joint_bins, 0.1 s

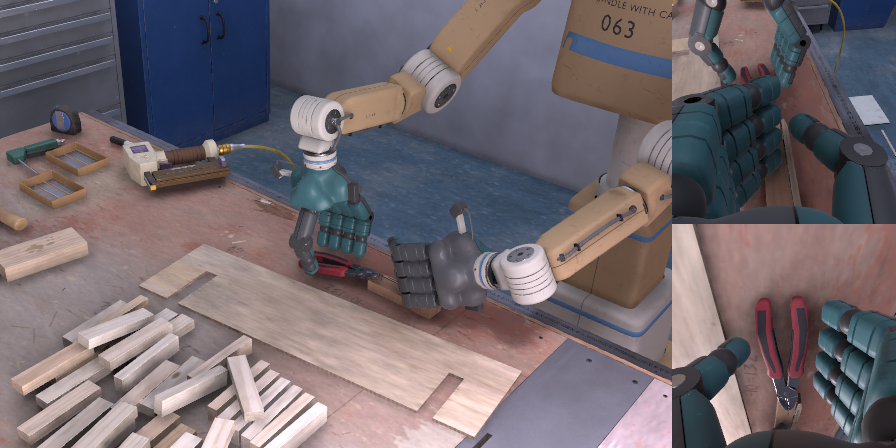R joints 28 24 70 -151 98 -4, 551 -352 42, -1 10 -99, -100 -9 0, 71, tips 0 -50 180, 43 47 183, 14 47 183, -14 47 183, -43 47 183. L joints 41 -9 33 68 -74 -14, 522 -182 75, -13 -91 -39, -99 14 0, 7, tips 0 19 181, 43 -14 183, 14 -14 183, -14 -14 183, -43 -14 183. Torso joints 618. Camera 1590 529 886, -67 -55 -50, -65 76 3

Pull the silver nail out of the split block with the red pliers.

126 129 134 125 132 125 118 128 128 128 128 128 128 128 128 128 128 128 128 128 128 128 128 128 128 128 128 128 17 128 128 128 128 128 128 128 128 128 128 128 128 128 128 128 128
